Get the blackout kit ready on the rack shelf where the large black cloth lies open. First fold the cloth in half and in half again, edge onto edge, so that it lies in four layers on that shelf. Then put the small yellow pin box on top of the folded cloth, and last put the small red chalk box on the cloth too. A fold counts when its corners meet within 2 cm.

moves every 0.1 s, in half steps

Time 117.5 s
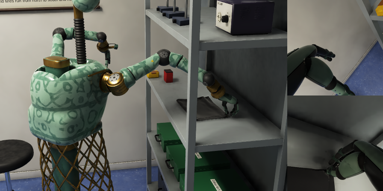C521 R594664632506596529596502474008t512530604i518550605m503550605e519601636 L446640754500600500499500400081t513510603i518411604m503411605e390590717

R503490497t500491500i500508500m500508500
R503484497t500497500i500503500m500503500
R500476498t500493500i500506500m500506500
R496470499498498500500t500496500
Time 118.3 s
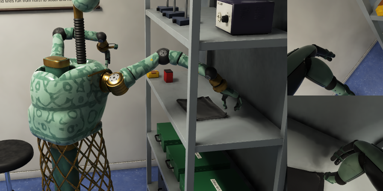C521 R594657630503598521599501485030t513518604i518561605m503561605e519600635 L446640754500600500499500400081t513510603i518411604m503411605e390590717

R490496488486474499500t500496500i500504500m500504500e504502491
R488496489486476499500t500497500
R491496494492486500500
hold
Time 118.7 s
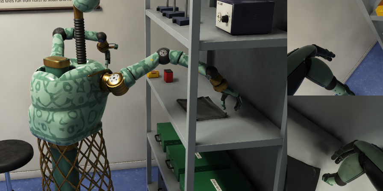C521 R593656628500599514600500499036t513515604i518564605m503564605e519599633 L446640754500600500499500400081t513510603i518411604m503411605e390590717

hold
R496500499
R496502501
R492506519496500499500
R490510535495500497500
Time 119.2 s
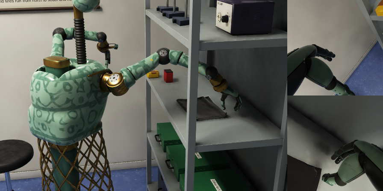C521 R593657630500599513600500499036t513515604i518564605m503564605e519599635 L446640754500600500499500400081t513510603i518411604m503411605e390590717

R492516537495500497500
R493518531
R495520515
R495522503
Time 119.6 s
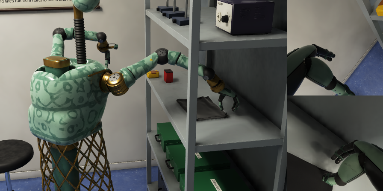C521 R592661637501599510600499499036t513515604i518564605m503564605e518601639 L446641754500600500499500400081t513510603i518411604m503411605e390590717

R497522495
R499518494
R504508493
R508502492
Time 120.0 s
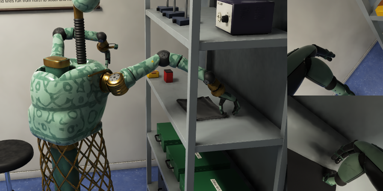C521 R593665636501599511600499499036t513515604i518564605m503564605e519603638 L446640754500600500498500400081t513510603i518411604m503411605e390590717

R510500490
R510500490
R510500490498500498500
R508500490
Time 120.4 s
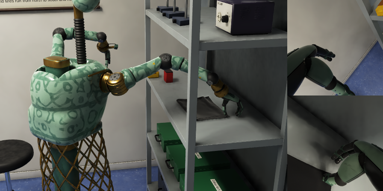C521 R597666634502599510600499499037t513515604i518564605m503564605e521606636 L446640754500600500499500400081t513510603i518411604m503411605e390590717

R506500489
R506500491
hold
hold
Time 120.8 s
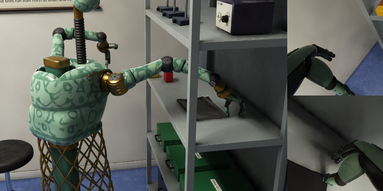C521 R599666632502599510600498499037t513515604i518564605m503564605e523608634 L446640754500600500499500400081t513510603i518411604m503411605e390590717

R496488499
R495476497
R482470488
R470468477500498500500
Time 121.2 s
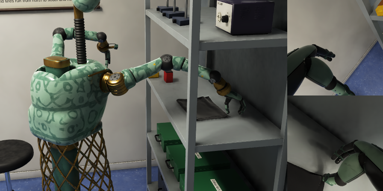C521 R598662631502599510600498499037t513515604i518564605m503564605e522605634 L446640754500600500499500400081t513510603i518411604m503411605e390590717

R467470481498490502500
R472474490493484503500
R483484494493488503500
hold
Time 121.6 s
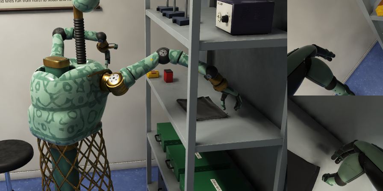C521 R593656628500600507600499507037t513515604i518564605m503564605e519598633 L446640754500600500499500400081t513510603i518411604m503411605e390590717

hold
hold
R496498499 E502500
E518500
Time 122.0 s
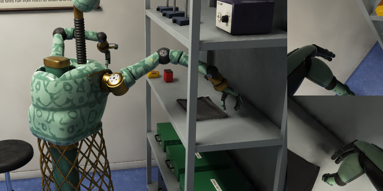C521 R593656628500600507600500508037t513515604i518564605m503564605e519598633 L446640754500600500499500400081t513510603i518411604m503411605e390590717

E543500
E565500
E568500
E549500
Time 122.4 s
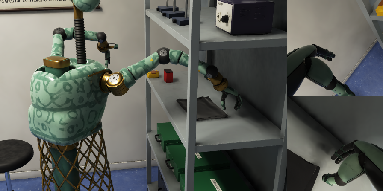C521 R593656628500600507600500508037t513515604i518564605m503564605e519598633 L446640754500600500499500400081t513510603i518411604m503411605e390590717

hold
hold
hold
hold
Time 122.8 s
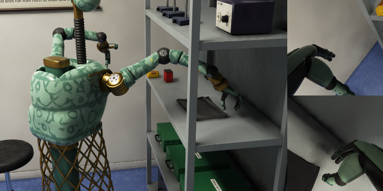C521 R593656628500600507600500508037t513515604i518564605m503564605e519598633 L446640754500600500499500400081t513510603i518411604m503411605e390590717

hold
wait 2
R496498500e502512508 L497504498
Re502518508 L497510498e507514504
Re501520503 L496516500e507520504
